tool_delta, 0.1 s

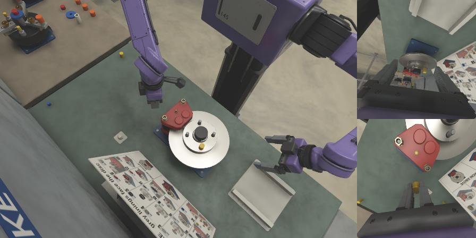R -54 690 401, 0 100 1, 14 1 -99, 18. L 320 689 219, -55 77 32, -51 0 -86, 94. Base. Camera 888, 4 90 44, 100 -5 0

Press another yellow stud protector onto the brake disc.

R541541498499500507482 L500500500 B500500500
